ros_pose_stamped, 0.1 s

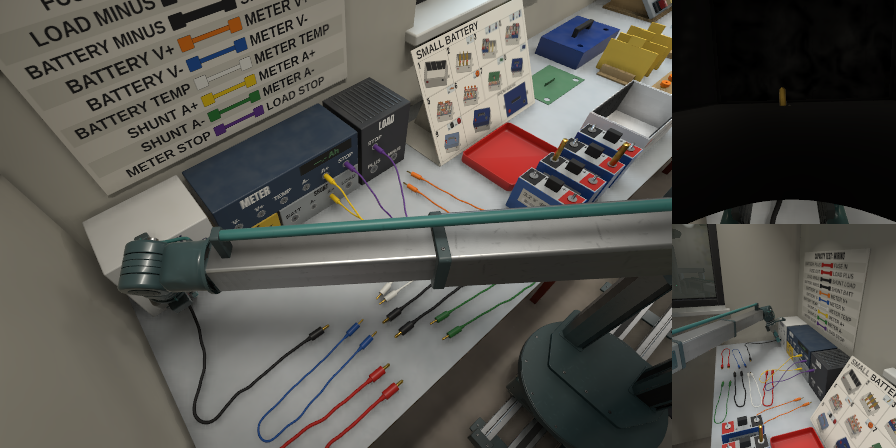R 867 -710 47, 1 -35 -94, -100 -1 -1, 25. Base. Camera 789 -235 700, -33 -51 -80, -79 61 -6
pose: {position: {x: 0.8669, y: -0.7096, z: 0.0470}, orientation: {x: 0.699, y: -0.693, z: 0.130, w: 0.121}}
gripper: {position: 0.0251}
base: {forward: 0.0000, left: 0.0000, turn_left: 0.000}

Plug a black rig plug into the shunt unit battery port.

pose: {position: {x: 0.8662, y: -0.6999, z: 0.0656}, orientation: {x: 0.697, y: -0.694, z: 0.131, w: 0.124}}
